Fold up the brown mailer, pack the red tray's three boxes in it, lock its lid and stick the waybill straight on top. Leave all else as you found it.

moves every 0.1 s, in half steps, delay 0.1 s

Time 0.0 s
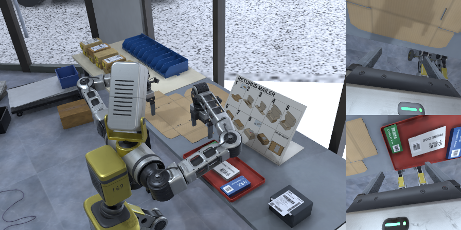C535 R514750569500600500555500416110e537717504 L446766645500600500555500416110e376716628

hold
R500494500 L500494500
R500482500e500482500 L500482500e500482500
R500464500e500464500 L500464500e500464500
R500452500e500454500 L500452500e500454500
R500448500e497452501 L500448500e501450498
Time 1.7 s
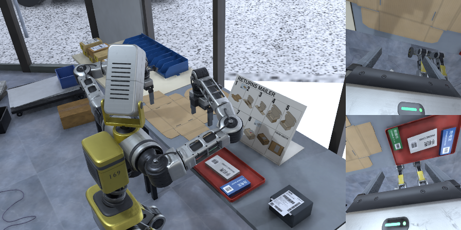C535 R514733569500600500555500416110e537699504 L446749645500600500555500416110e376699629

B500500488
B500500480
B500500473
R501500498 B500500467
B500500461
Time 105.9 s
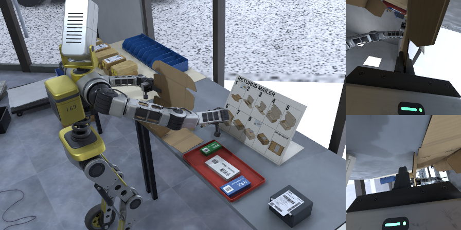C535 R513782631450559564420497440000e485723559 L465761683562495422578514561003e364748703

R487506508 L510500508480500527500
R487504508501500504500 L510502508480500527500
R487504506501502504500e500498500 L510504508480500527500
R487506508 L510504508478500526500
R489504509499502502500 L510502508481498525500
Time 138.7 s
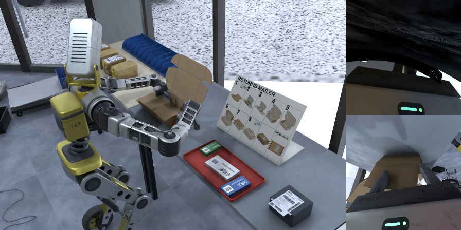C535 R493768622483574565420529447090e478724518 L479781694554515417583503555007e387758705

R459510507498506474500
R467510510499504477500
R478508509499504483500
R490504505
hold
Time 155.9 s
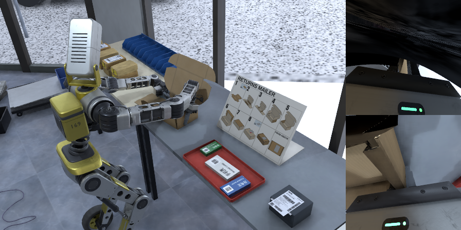C535 R493789639473594477565500424012e485726585 L479781694554516417583504555021e388757705

L498498506500500500503
R499510496 L480492529
L459486554502498501500
L442486552506496502500
L434488533511494504492
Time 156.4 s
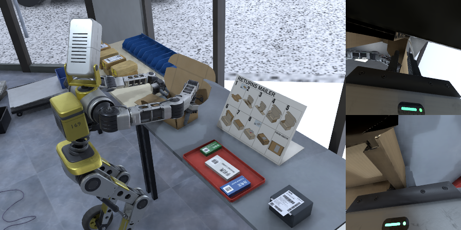C535 R493789639473594477565500424012e485726585 L473779701555517418583503556024e385756707

L427492511518492504500
L421494497521490505491e376490530
L419496490521490507500
L418494485523490508500
L420496475521494511500
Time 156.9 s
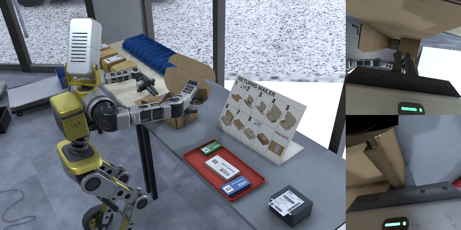C535 R493789639473594477565500424012e484726585 L452777703560534428577497563010e355755715

L420498467520498515490
L420500462520498517500
L422502461521498518500
L434508450520498515500
L455518438519498513500
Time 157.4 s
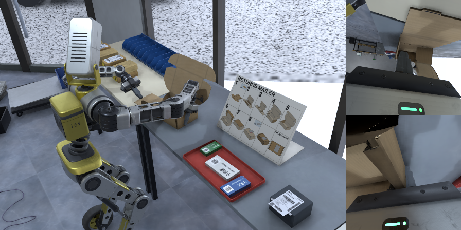C535 R493789639473594477566500425012e484726585 L431777693557556440575494566000e330739717

L496528435514498509500
L536532444507500504500
L543522472
L531508502499500502514
L521500518500500500512
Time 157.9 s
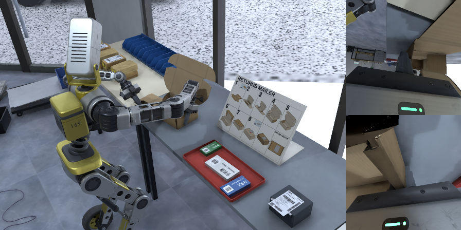C535 R493789639473594477566500425012e484726585 L433783681554564445575493566003e331741717

L519498519500500500516
L518496515
L522496510502500501521
L527498503
L527500494500500500511
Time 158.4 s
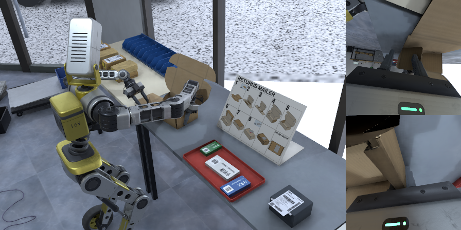C535 R493789640473594477565501424012e484726585 L439782684553565445575493565047e338745718

L528500486
L529500478500498500505
L528500474501500498500
L528500474501500496493e525508500
L525500475
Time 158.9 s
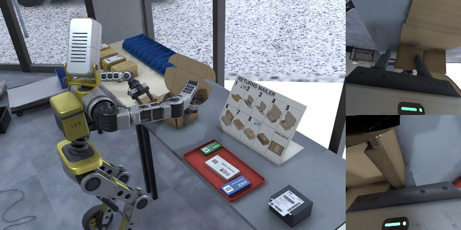C535 R493789639473594477566500425012e484726585 L446782679554564446575492566062e344749717

L521500475500500500489
L520500477
L518502479500502500488
L513502479
L511502480500500500489
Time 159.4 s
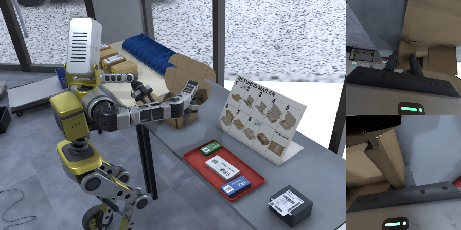C535 R493789639473594477566500425012e484726585 L451782673554564446575491565033e350751717

L506502481
L505502485500500500492
L500502487
L499502489
hold
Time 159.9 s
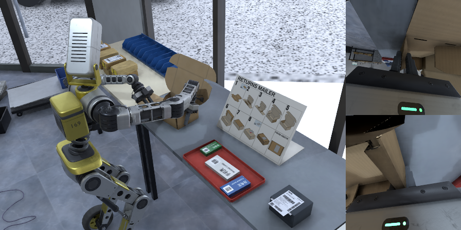C535 R494789639473594477565500424012e484726585 L452782669554564446575491565014e352752716

L499502497
hold
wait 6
L499502502500500500508
hold
hold
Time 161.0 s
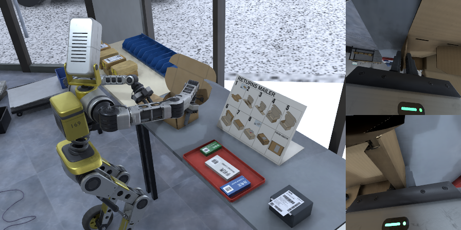C535 R494789639473594477565500424012e484726585 L452783669554564446575491565014e352753716

hold
L493488508
L476464528
L464448543501500498507
L461446546503502499500
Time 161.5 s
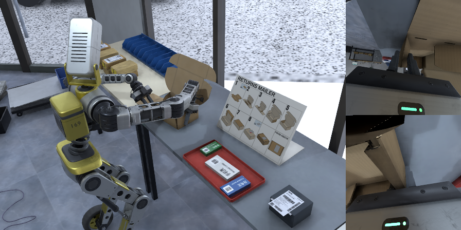C535 R493789639473594477565500424012e484726585 L449779671555564446575491566022e349750717

L469456547506508496495
L481472549512518489500
L488488549518522485494
L490492547520524484500
L490492547520526484495
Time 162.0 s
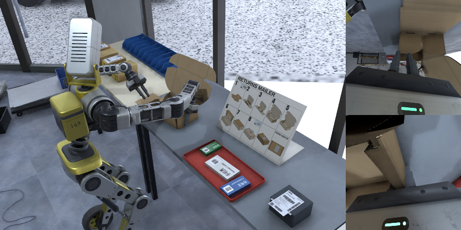C535 R493789639473594477565500424012e484726585 L442769684554565446580480556018e341742720

L492492550520526484500
L490494549520524484497
L488496547518524483500
L487500546519524481500
L485506544519526481500
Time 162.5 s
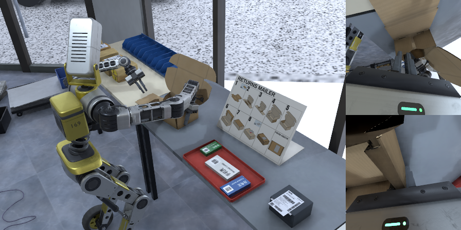C535 R493789639473594477565500424012e484726585 L439767697552567446586459531010e339740720

L484508541518526483500
L486508542517526482500
L485508544517524480497
L484510541517524480500
L482510540517526482495
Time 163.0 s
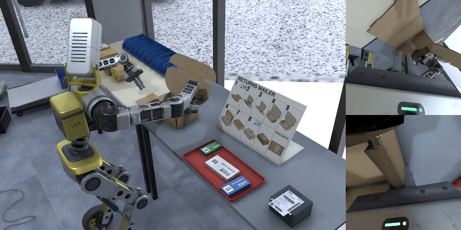C535 R493789639473594477565500424012e484726585 L434769708551567445581441502006e337740720

R497506497 L482510540517526482500
R497502497498498506500 L484512541517526480500
R497500497503498509500 L485516537517524480500
R499500497507498511500 L488522530517524480500
R499502497511500512500 L491528527518524479500
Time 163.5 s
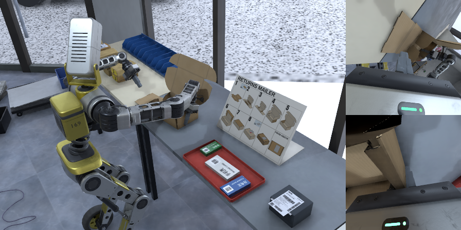C535 R493789639471593478566502425012e485726585 L430772719549566444566429475000e338741719

R499502497511500512500 L491530527516524478500
R499502497511500512500 L490532524514522477500
R499502497508500509500 L492526518513518481500
L496514511508510490500
hold
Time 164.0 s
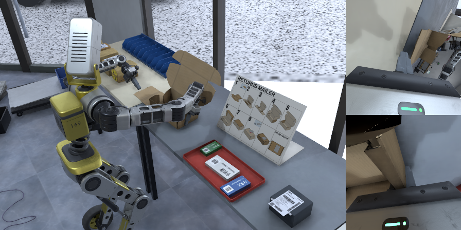C535 R493788639463592487565515426012e486728580 L427779726551564442544423453000e339744718

L500500500
hold
hold
L510514484
L517526468500498500500e499506497
L529522457
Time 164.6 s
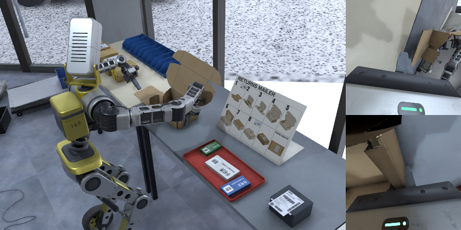C535 R493788639463592487565515426012e486728580 L428781725551564443542423452000e339745718

L533506458
L525492470
L511482487
R498502499494500498500 L505484497
R497502501489500494500 L503488497
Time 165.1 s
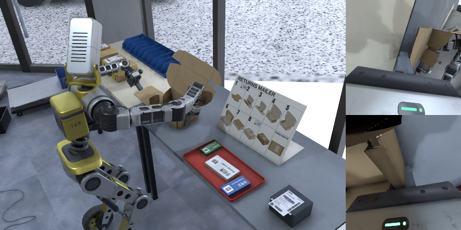C535 R493788639463592487565515426012e486727580 L434782716551564443543423452000e340747718

R497504501486500491500 L507486492
R497504501486500491500 L510482489
R497506501488500492500 L514476484
R497506501491500495500 L518470479
R498508499494500498500 L527466471
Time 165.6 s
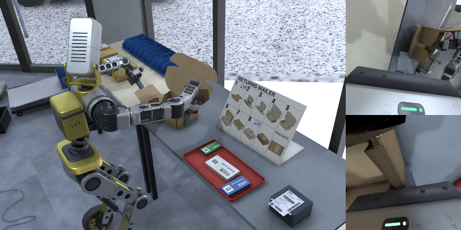C535 R493789639471593478566503425012e485726584 L436777714551564443543423452000e341746718

R498512499 L532466467
R498512499497500503500 L533468465505500504500
L530470466508500509514
L532476467513500513507
L532480467516500514503
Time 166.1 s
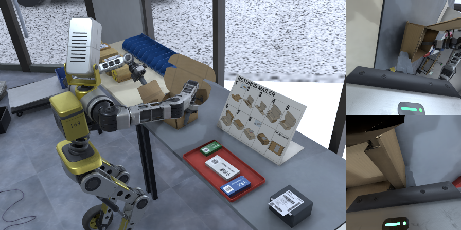C535 R493789639474594477566500425012e485726585 L443768706549568445545426449009e348745719

L529484470518500515500
L526488473518500517516
L523494476518500517500
L520496477520500517508
L520500479520500517500
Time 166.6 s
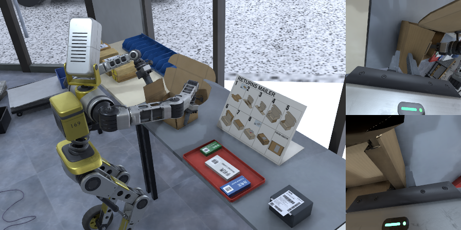C535 R493789639474594477566500425012e485726585 L450763698539582458554443439020e361742721

L519500481516500516500
L512502489509500510500
hold
hold
hold
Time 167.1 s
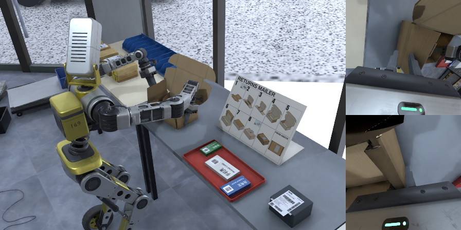C535 R493789639474594477566500425012e485726585 L453763694529590468560456433028e371740720

hold
hold
hold
L504502501
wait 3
L512500489506500506508
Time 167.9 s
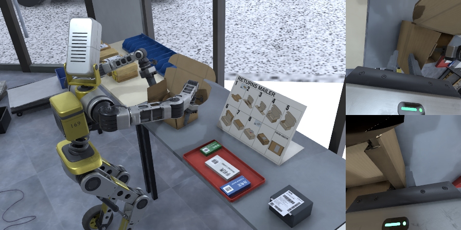C535 R493789639474594477566500425012e485726585 L454763694529590468560456433028e371740720

L520500479514500513516
L520502479518500517500
L515504486518500517509
L515506488516500516500
L515510486516500514508
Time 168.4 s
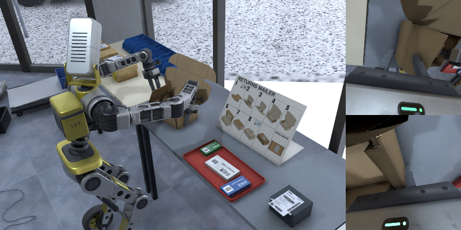C535 R493789639474594477566500425012e485726585 L457764690519596479564471428052e381737718

L515514486518500515500e543482485
L515516486518500515506e541476486
L515520488514500513500
L512524489513500513505e530484485
L509528492511500510500
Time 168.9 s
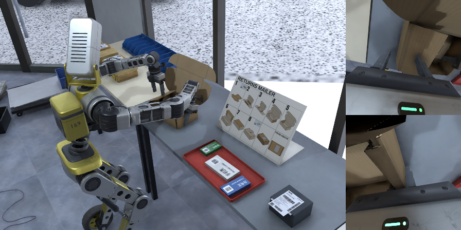C535 R493789639474594477566500425012e485726585 L460767687506600494566492426065e392733714

L506530494508500507496
L506534494
L506534496499500502494
L506534496
L503534497500502500492
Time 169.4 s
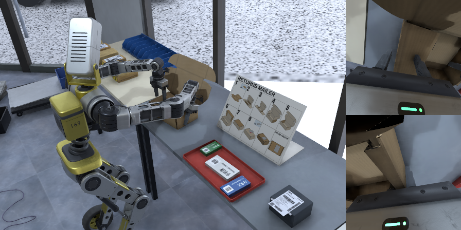C535 R493789639474594477566500425012e485726585 L462774685500600500567500426060e396733711

L500534500
L497532503
L499520504
hold
hold
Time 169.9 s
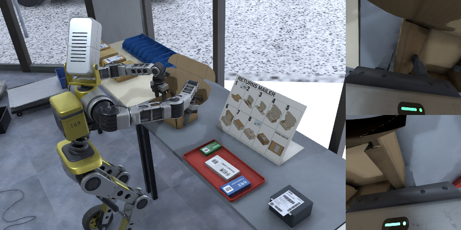C535 R493789639474594477566500425012e485726585 L462781685501600500566499425052e395737710

hold
L499512504499498502490
L498522506499498502480
L495522509502500501500
L496520505500502500491
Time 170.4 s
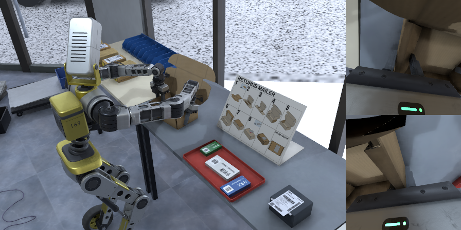C535 R493789639474594477566500425012e485726585 L461782685500600500567500426033e395737711

L495516509500500500500
L496516507499500502490
L495514509501500503500
L492514510501500503490
L492514510503500503490
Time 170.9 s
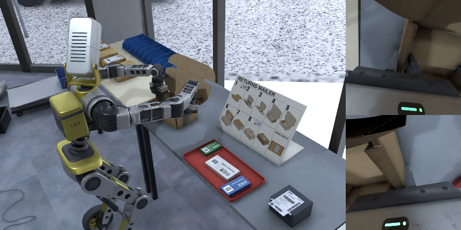C535 R493789639474594477566500425012e484726585 L461783686502600499566498425025e393738712

L492514510504500506490
L494514511504500506490
hold
hold
hold
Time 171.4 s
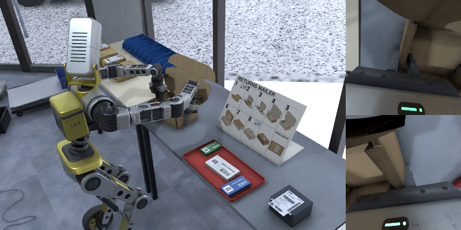C535 R493789639474594477566500425012e484726585 L460783687503600498566497425022e392738712

L493518508
L495522509
L493526508
L493530508
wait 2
L493522508
L493512508
L495504509
L495496509
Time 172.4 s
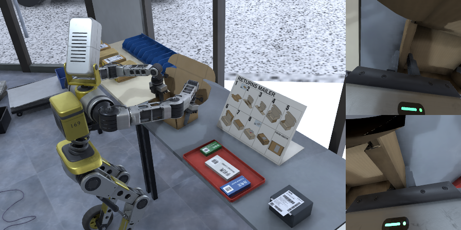C535 R493789639474594477566500425012e485726585 L460783687503600498566497425022e392738712

L496494507504500506490
hold
hold
hold
hold
